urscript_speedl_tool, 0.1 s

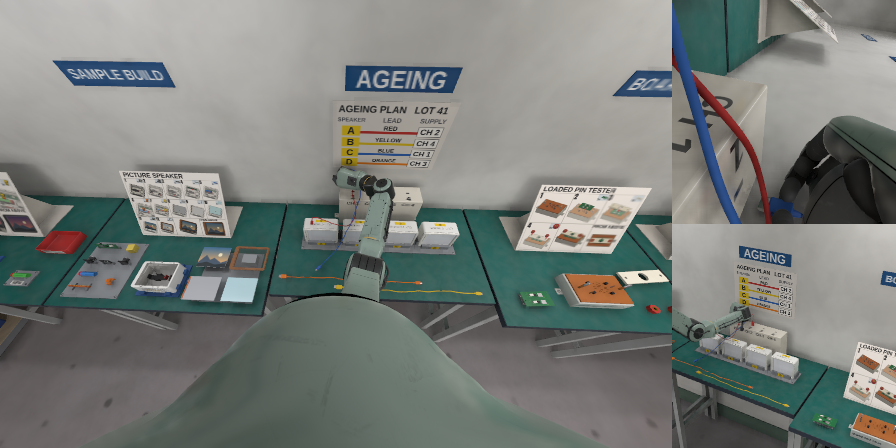R 44 695 763, -2 46 89, -99 -10 3, 3, tips 23 39 129, 25 69 131, 8 54 76, -14 52 68. Base. Camera 1676, 0 81 58, 100 0 0

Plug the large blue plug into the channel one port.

speedl(in_tool([0.029, -0.001, -0.058, 0.03, -0.01, -0.03]), a=5)
rq_move(254)
set_thumb([0.000, 0.000, 0.000])
set_index([0.000, 0.000, 0.000])
set_middle([0.000, 0.000, 0.000])
set_ring([0.000, 0.000, 0.000])
set_base([0.003, 0.000, 0.00])
